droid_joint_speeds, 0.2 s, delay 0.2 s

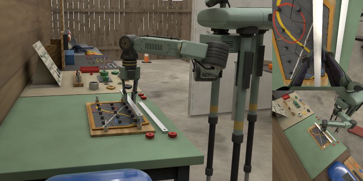R joints -77 107 77 115 -111 -94 -131, 629 119 79, 0 0 -100, -100 -1 0, 22. Torso joints 617. Base. Camera 864 1446 428, -19 -96 -22, -98 19 0

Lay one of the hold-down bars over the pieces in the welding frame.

[0.00, -0.04, 0.05, 0.03, 0.05, 0.03, -0.01, 1.00, 0.000, 0.000, 0.000, 0.00]
